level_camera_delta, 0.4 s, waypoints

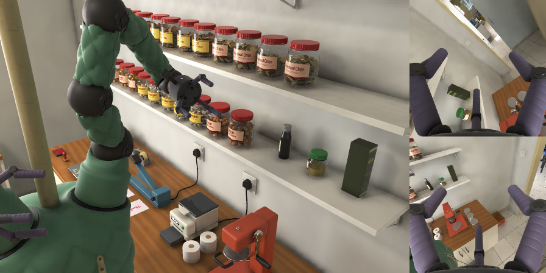R -262 352 464, 98 7 18, 19 -37 -91, 102. L 9 337 891, 54 7 -84, -81 32 -50, 102. Camera 632, 0 43 90, 100 0 0

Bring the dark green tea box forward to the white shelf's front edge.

L515510495503504504500
